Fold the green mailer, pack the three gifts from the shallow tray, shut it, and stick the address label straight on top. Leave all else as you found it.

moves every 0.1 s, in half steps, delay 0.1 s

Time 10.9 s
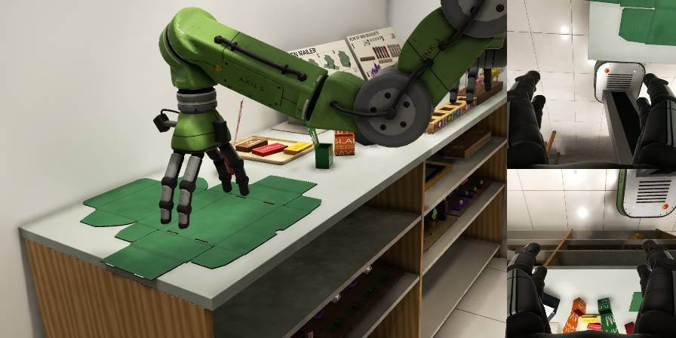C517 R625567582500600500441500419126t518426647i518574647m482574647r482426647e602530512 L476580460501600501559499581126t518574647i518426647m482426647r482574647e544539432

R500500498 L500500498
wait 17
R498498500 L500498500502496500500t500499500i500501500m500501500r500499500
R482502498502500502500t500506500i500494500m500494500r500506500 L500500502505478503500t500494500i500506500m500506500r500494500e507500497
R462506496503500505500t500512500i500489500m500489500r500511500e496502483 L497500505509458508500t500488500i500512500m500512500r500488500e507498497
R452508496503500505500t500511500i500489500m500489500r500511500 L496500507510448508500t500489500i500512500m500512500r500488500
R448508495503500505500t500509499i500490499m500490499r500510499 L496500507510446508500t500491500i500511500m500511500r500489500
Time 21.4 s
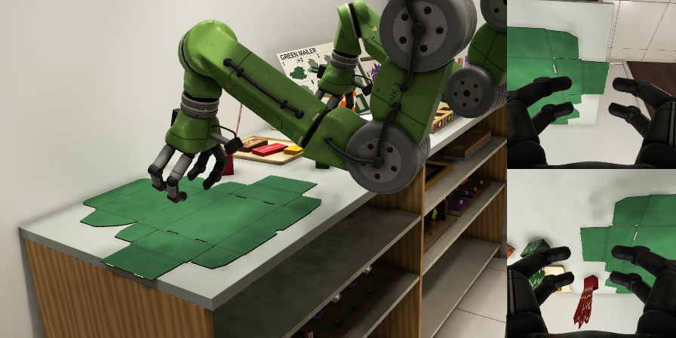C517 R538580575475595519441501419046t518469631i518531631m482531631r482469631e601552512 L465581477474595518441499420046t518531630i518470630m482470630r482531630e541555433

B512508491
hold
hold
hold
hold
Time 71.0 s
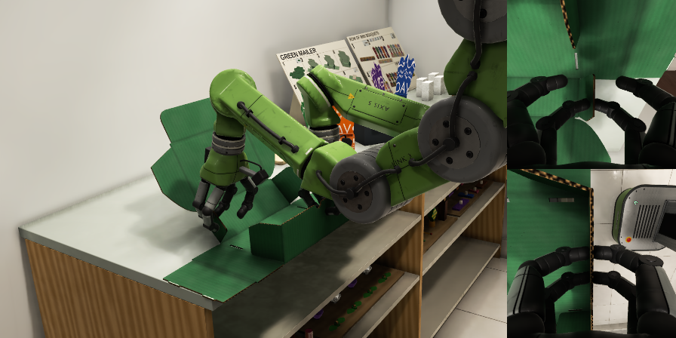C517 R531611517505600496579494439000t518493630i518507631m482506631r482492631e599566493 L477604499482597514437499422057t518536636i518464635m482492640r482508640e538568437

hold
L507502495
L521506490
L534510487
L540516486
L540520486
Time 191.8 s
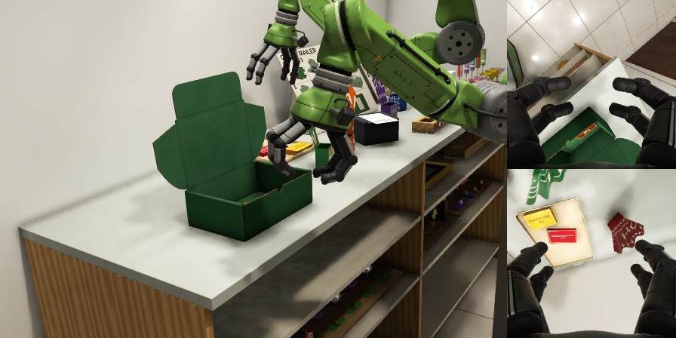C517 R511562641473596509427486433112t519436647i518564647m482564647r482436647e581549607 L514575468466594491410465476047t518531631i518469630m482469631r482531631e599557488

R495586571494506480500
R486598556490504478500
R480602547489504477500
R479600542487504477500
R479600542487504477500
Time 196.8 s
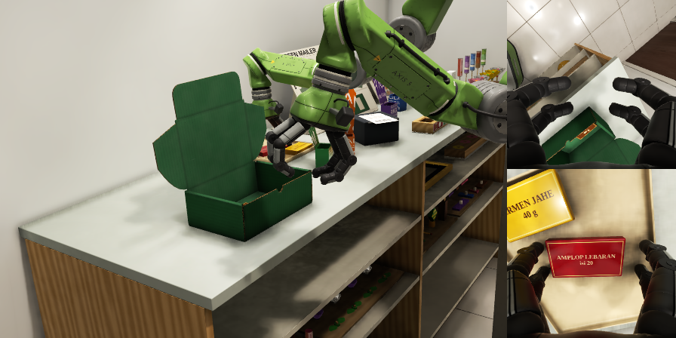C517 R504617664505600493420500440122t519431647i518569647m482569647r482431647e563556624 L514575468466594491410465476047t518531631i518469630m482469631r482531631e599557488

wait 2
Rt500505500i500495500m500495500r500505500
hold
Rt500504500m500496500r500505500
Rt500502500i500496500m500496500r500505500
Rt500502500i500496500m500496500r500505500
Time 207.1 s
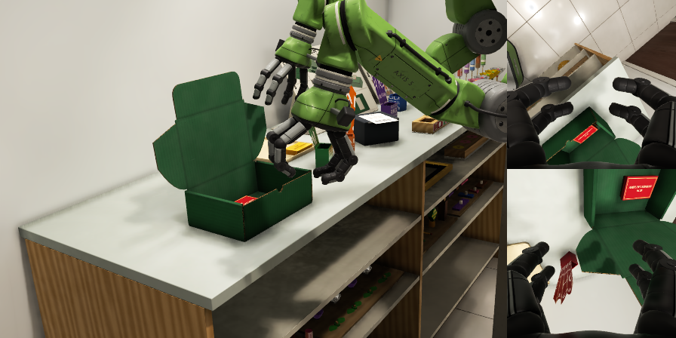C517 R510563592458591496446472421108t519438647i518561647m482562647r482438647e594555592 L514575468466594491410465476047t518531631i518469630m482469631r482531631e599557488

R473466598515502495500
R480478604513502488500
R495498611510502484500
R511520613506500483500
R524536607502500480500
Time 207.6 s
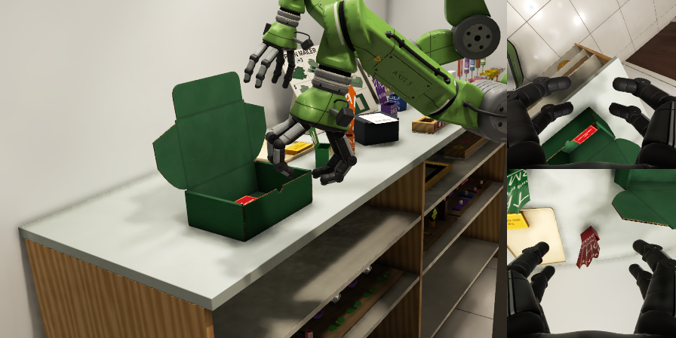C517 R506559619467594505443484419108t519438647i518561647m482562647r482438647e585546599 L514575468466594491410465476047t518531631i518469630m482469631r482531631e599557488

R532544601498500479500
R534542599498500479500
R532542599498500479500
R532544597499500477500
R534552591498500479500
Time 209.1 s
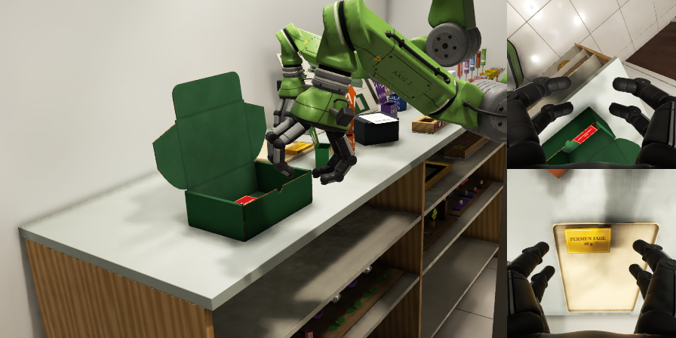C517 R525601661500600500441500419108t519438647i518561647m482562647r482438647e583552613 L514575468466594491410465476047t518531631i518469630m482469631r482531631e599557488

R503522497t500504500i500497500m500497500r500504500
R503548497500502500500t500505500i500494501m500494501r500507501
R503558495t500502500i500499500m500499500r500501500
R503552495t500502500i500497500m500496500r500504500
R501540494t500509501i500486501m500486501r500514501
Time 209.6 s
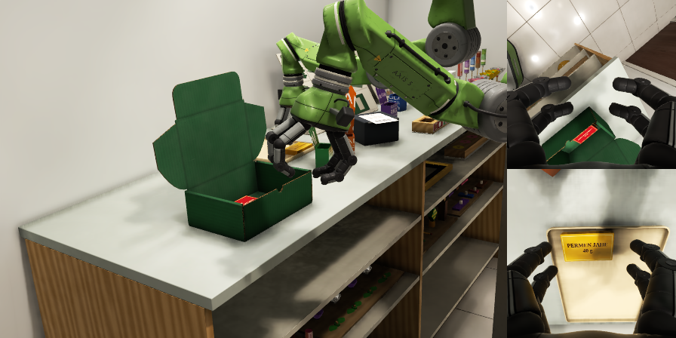C517 R525610660501600500440500420101t519441647i518558647m482559647r482442647e584557612 L514575468466594491410465476047t518531631i518469630m482469631r482531631e599557488

R501528494t499500500i500499500m500499500r500501500
R499522494t500497499i500504499m500504499r500496499
R498520491t500495499r500492499
R497510495
Rr500498500
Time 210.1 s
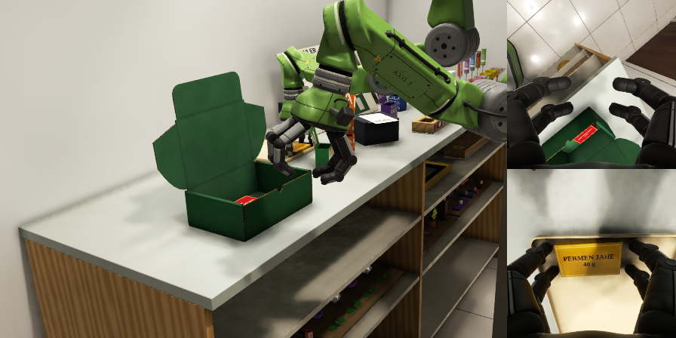C517 R524617659500600500440500420100t518442647i518557647m482557647r482442647e584560611 L514575468466594491410465476047t518531631i518469630m482469631r482531631e599557488

hold
R502502498m500501500
Rt500505500i500498500m500498500r500502500
Rt500506500i500495500m500495500r500505500
hold
Ri500495500m500495500r500505500
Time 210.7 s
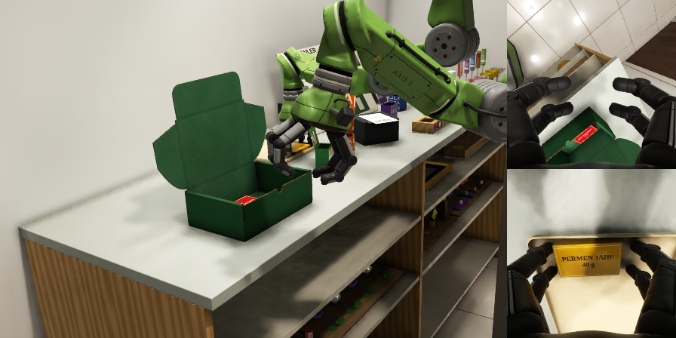C517 R524617659500600500440500420093t518447647i518556646m482555646r482443646e584560611 L514575468466594491410465476047t518531631i518469630m482469631r482531631e599557488

Ri500494500m500494500r500506500
Rt500501500i500494500r500506500
Rt500502500i500494500m500494500r500506500
Rt500503500i500494500m500494500r500506500
Rt500503500i500494500m500494500r500506500
Rt500503500i500494501m500494501r500506501
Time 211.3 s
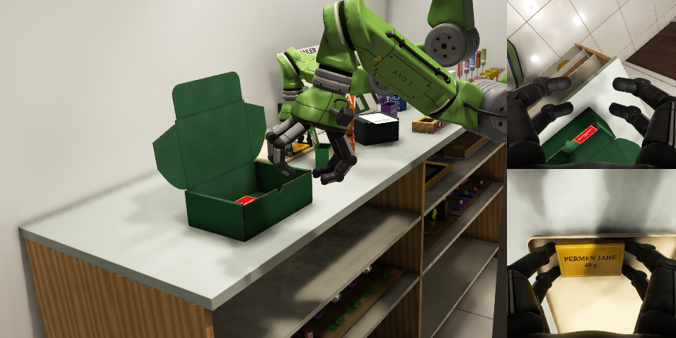C517 R524617659500600500440500420083t518449646i518548646m482548646r482450646e584560611 L514575468466594491410465476047t518531631i518469630m482469631r482531631e599557488

Rt500499500i500497501m500497501r500503501
Rt500507500i500488500m500488500r500513500
Rt500515500i500478498m500477498r500524499
Rt500519499i500471496m500471496r500530497
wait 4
R502500498
R502484500
R502462500
R501434504
R501424504
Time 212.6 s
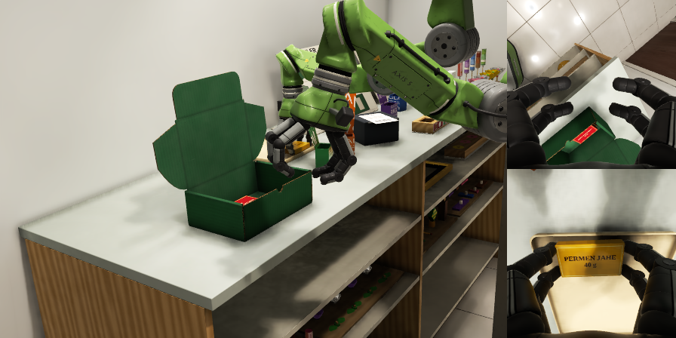C517 R524613659500600500440500420079t518451647i518546646m482546646r482451646e584557612 L514575468466594491410465476047t518531631i518469630m482469631r482531631e599557488

R499446504
R500478500
hold
hold
hold
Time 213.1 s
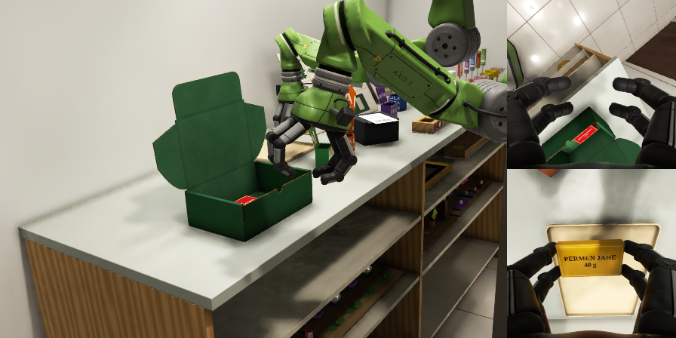C517 R524604660500600500440500420079t518451647i518546646m482546646r482451646e583554613 L514575468466594491410465476047t518531631i518469630m482469631r482531631e599557488

hold
R503450505
R500406510
R491384502501500504500
R484392486503498507500
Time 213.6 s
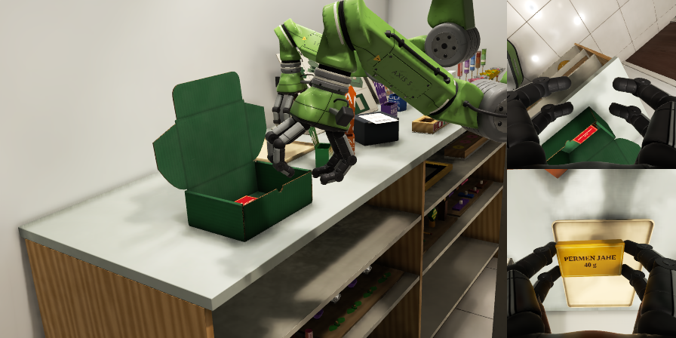C517 R523592661500600500440500420079t518451647i518546646m482546646r482451646e581547614 L514575468466594491410465476047t518531631i518469630m482469631r482531631e599557488

R470402461504498511500
R458418438505500513500
R451430422504500517500
R452436418506500520500
R454440417506500520500
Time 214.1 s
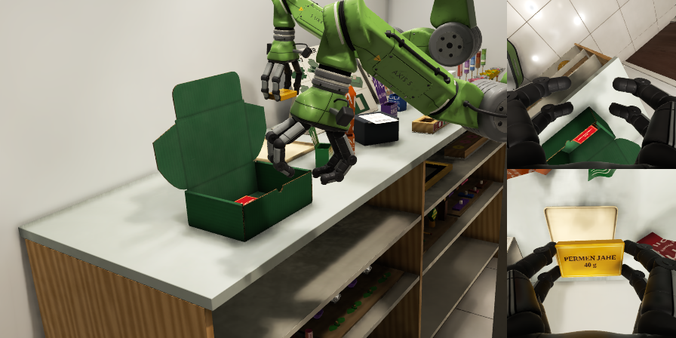C517 R513570648487599505441496419079t518451647i518546646m482546646r482451646e580542608 L514575468466594491410465476047t518531631i518469630m482469631r482531631e599557488

R457444415504500519500e496496469
R466450409502500519500
R478456401500500520500
R496472395496500520500
R509486391492500517500
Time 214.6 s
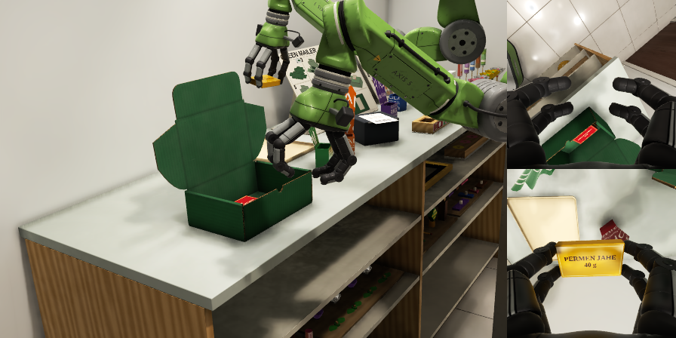C517 R503558624470595508442489419079t518451647i518546646m482546646r482451646e582544599 L514575468466594491410465476047t518531631i518469630m482469631r482531631e599557488

R519498390489498514500
R527502391487498514500
R533506393485498513500
R535510393485500511500e550532478
R531516394488500508500e545522481
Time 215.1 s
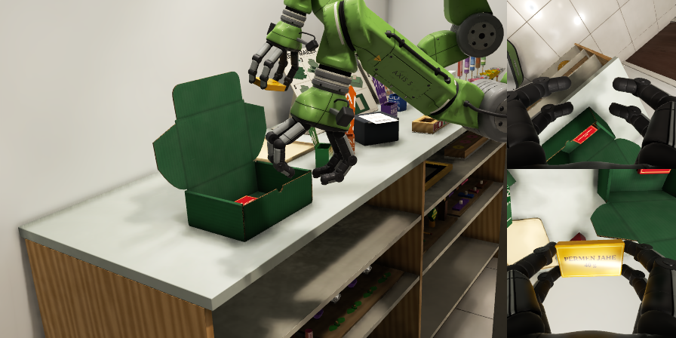C517 R508557596458591500445474421079t518451647i518546646m482546646r482451646e592553592 L514575468466594491410465476047t518531631i518469630m482469631r482531631e599557488

R521520394491500504500
R502532396493500496500
R482542400497500487500
R466554409499498477500
R456558417502498472500
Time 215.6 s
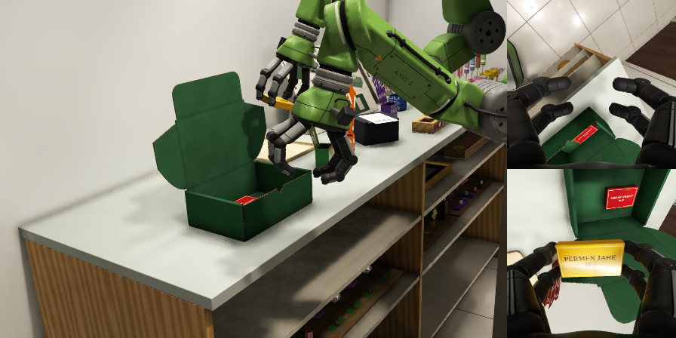C517 R509566569461592495443472423079t518451647i518546646m482546646r482451646e590556586 L514575468466594491410465476047t518531631i518469630m482469631r482531631e599557488

R447558423502500470500
R443558422502500470500
R441558422504500470500
R445560423504500472500
R453568431503500476500
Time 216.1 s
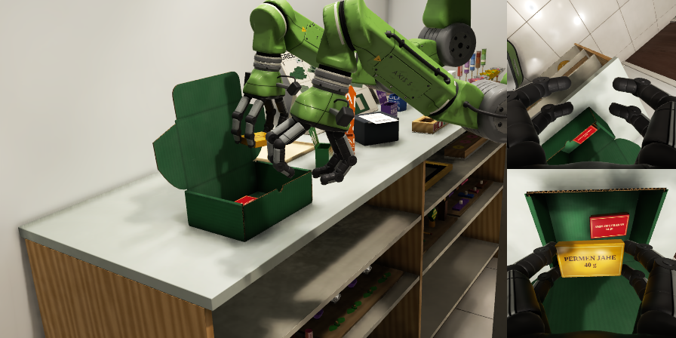C517 R495582548488599499438492422079t518451647i518546646m482546646r482451646e566549573 L514575468466594491410465476047t518531631i518469630m482469631r482531631e599557488

R465578445500500480500
R472590476
R478594506498500498500
R488576516
R497546512
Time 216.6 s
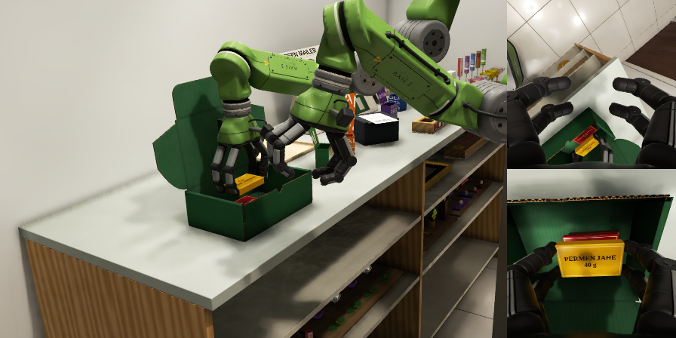C517 R487604539501600501437502422079t518451647i518546646m482546646r482451646e557551569 L514575468466594491410465476047t518531631i518469630m482469631r482531631e600557488

R500522508
R501508504
hold
hold
hold
hold
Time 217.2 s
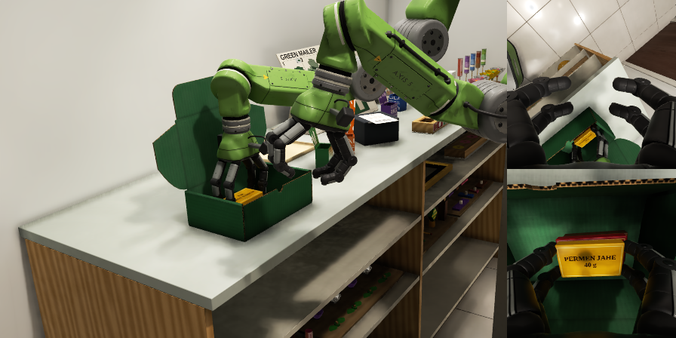C517 R487608540500600500437500422079t518451647i518546646m482546646r482451646e557553569 L514575468466594491410465476047t518531631i518469630m482469631r482531631e599557488

R501498504
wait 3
Rt500509500i500486499m500486499r500515499
Rt500499500i500500501m500500501r500500501
Ri500501500m500501500r500499500
Rt500499500i500501500m500501500r500499500
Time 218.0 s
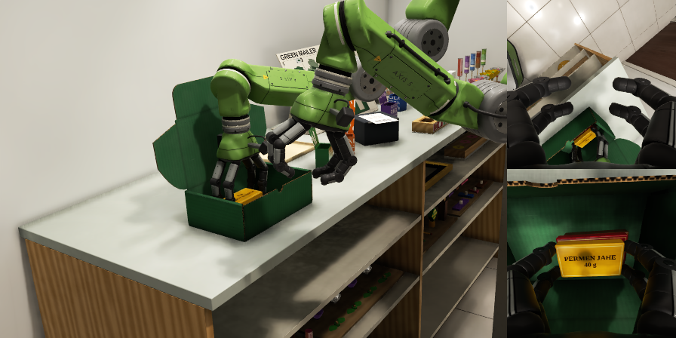C517 R487608541500600500437500422083t518449647i518548647m482548647r482449647e557553570 L514575468466594491410465476047t518531631i518469630m482469631r482531631e599557488

Rt500498500i500501500m500501500r500499500
Rt500497500i500502500m500502500r500498500
Rt500494500i500508500m500508500r500493500
Rt500496500m500507500r500495500
Rt500498500i500505500r500497500
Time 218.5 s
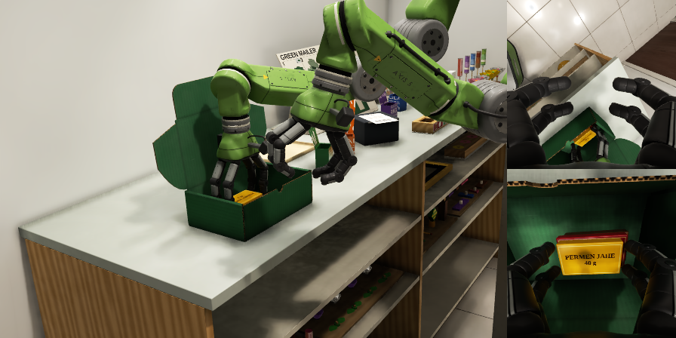C517 R487608541500600500437500422095t518443647i518554647m482554647r482444647e557553570 L514575468466594491410465476047t518531631i518469630m482469631r482531631e599557488

hold
Rt500501500
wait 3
R506476499
R516434493
R525412489500488500500 L507494504
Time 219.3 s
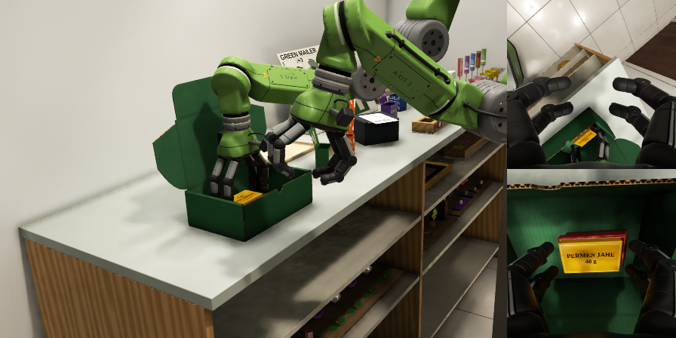C517 R488602540500600500437500422095t518444647i518555647m482556647r482444647e558552569 L514575468466594491410465476047t518531631i518469630m482469631r482531631e599557488

R535420491502466500500 L515488507500500502500
R544444497506444501500 L522482513499500504500
R550468505508424502500 L529478518499502504500
R554486507508414502500 L534476522499502504500
R556492508507410504500 L534474522499502506500
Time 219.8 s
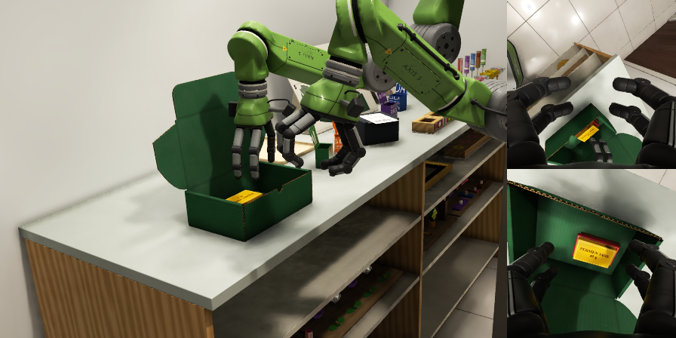C517 R498589540496600503484502401095t518444647i518555647m482556647r482444647e567549570 L519571471463592491411462476047t518531631i518469630m482469631r482531631e604557490

R557492510507408504500 L533474519
R557492512510408502500 L533476517499500504500
R555492512510410502500 L534478515499500504500
R555492510509410504500e558492525 L534478515497502503500e514502503
R555494510507410504500e536494514 L534476515497502503500e525498507
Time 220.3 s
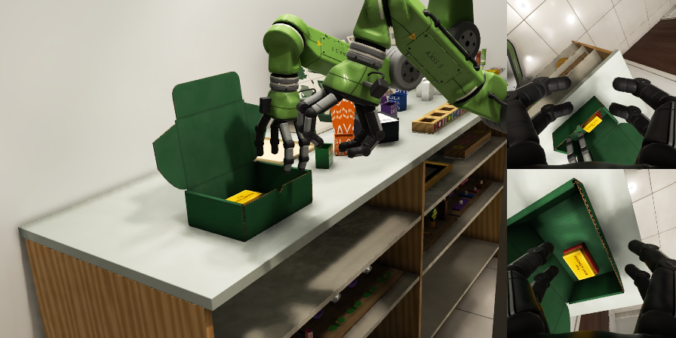C517 R511587542488599504561510421095t518444647i518555647m482556647r482444647e582549576 L528565475459591490412458478047t518531631i518469630m482469631r482531631e612557492

R553492509507410504500 L533474517499502506500
R553494511507410504500 L533474517
R553494511507410504500e551506527 L533474519499500504500
R551492511507410504500e544514526 L535472520499500504500
R551492509507410504500e542512525 L535474520499502504500
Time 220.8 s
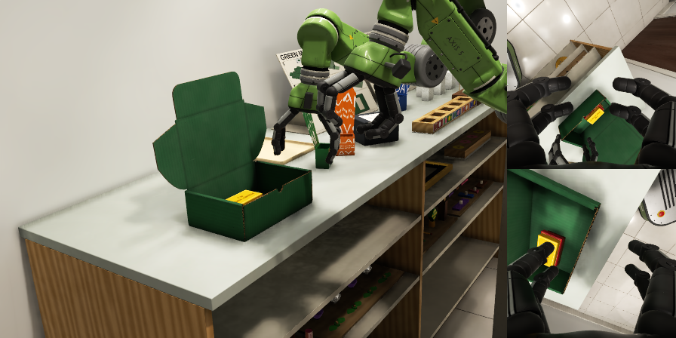C517 R524585544483599498598517491095t518444647i518555647m482556647r482444647e596551583 L536558480454588490414453479047t518531631i518469630m482469631r482531631e619556494

R540492506508430502500e531506519 L528480514499502504500
R522496503504464501500 L515490507
hold
Re500502500 Le508488502
hold
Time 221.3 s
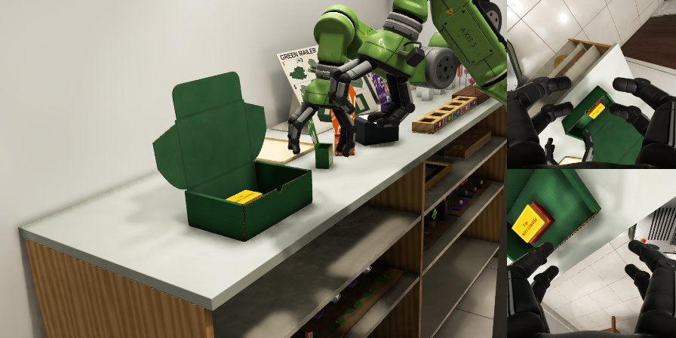C517 R529584545483598496596518523095t518444647i518555647m482556647r482444647e600552585 L539555481453588490415452480047t518531631i518469630m482469631r482531631e623555494

hold
hold
hold
hold
L502498502
hold
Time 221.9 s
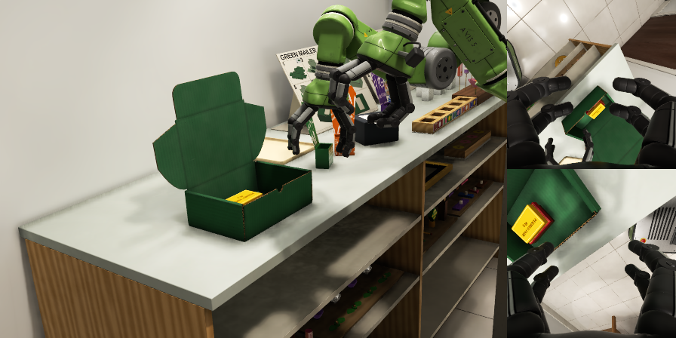C517 R529585545483598496596518523095t518444647i518555647m482556647r482444647e600552585 L539555482453588490415452480047t518531631i518469630m482469631r482531631e623554494

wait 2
B501502498
B502507490
L502500500 B505516480
B508525468
B511533458
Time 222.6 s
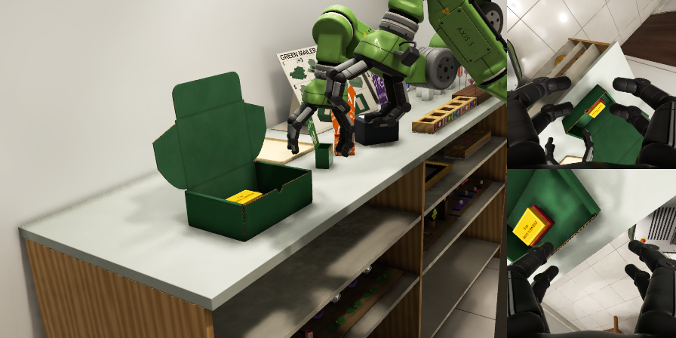C517 R528584546483598496597518519095t518444647i518555647m482556647r482444647e602552581 L537555483452588491414452484047t518531631i518469630m482469631r482531631e620554489

B513540448
B516546440
B519551432
B521556426
B522559421
